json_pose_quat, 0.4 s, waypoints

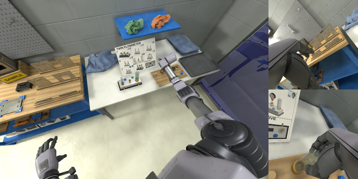R 519 -689 914, 0 -1 -100, 50 -87 1, 30, tips 15 25 124, 23 70 125, 5 70 125, -11 40 60, -27 37 55. L 433 322 1016, 48 6 -88, -88 8 -47, 96, tips 15 12 123, 26 -105 124, 5 -106 125, -16 -106 122, -40 -102 103. Base. Head -39 62. Camera 210 -40 1614, 36 -29 -88, -63 -78 0
{"right": {"position": [0.519, -0.689, 0.914], "rotation": [0.005, 0.966, 0.260, 0.001], "gripper": 0.030, "thumb": [0.015, 0.025, 0.124], "index": [0.023, 0.070, 0.125], "middle": [0.005, 0.070, 0.125], "ring": [-0.011, 0.040, 0.060], "little": [-0.027, 0.037, 0.055]}, "left": {"position": [0.433, 0.322, 1.016], "rotation": [0.201, -0.662, 0.707, -0.145], "gripper": 0.096, "thumb": [0.015, 0.012, 0.123], "index": [0.026, -0.105, 0.124], "middle": [0.005, -0.106, 0.125], "ring": [-0.016, -0.106, 0.122], "little": [-0.040, -0.102, 0.103]}, "base": [0.000, 0.000, 0.000], "head": [-0.679, 1.084]}

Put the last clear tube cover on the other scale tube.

{"right": {"position": [0.520, -0.689, 0.940], "rotation": [0.005, 0.963, 0.270, 0.001], "gripper": 0.015, "thumb": [0.016, 0.041, 0.119], "index": [0.022, 0.062, 0.123], "middle": [0.005, 0.061, 0.122], "ring": [-0.011, 0.042, 0.057], "little": [-0.027, 0.038, 0.052]}}
